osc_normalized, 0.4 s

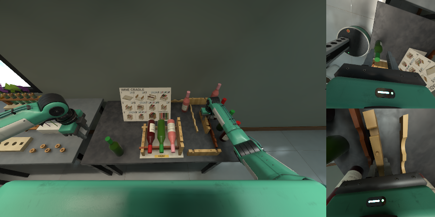R 670 -357 63, 0 0 -100, -2 100 0, 18. L 400 399 323, 0 0 -100, 99 10 0, 37. Base. Head 0 49. Camera 133 1 826, 65 0 -76, 0 -100 0

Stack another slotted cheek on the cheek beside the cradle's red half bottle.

[-0.003, 0.000, 0.360, 0.000, 0.000, 0.000, 1.00, 0.000, 0.000, 0.000, 0.000, 0.000, 0.000, 0.32, 0.000, 0.000, 0.000, 0.000, 0.000]
